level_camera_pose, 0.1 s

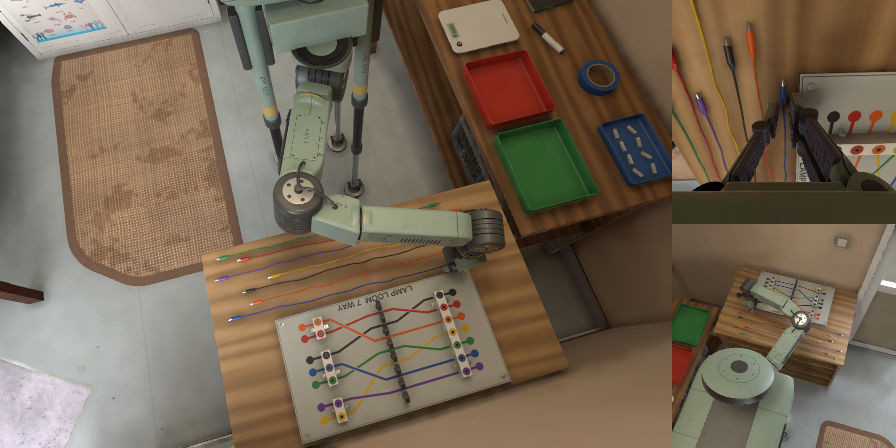R 285 1002 238, 0 100 0, 24 0 -97, 14. Base. Camera 1038, 0 95 32, 100 0 0
R571750310500600500524500403014 B500500500

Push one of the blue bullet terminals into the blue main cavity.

R571752310500600500524500403014
